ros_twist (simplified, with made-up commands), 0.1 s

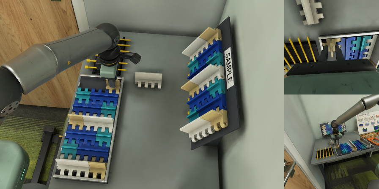R 409 441 877, 0 0 -100, 0 -100 0, 22. Base. Camera 570 -123 1695, -5 53 -84, 99 10 0

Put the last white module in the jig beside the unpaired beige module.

twist: {linear: {x: 0.029, y: 0.013, z: 0.117}, angular: {x: 0.00, y: 0.00, z: 0.00}}
gripper: {position: 0.022}
cmd_vel: {linear: {x: 0.000, y: 0.000}, angular: {z: 0.00}}
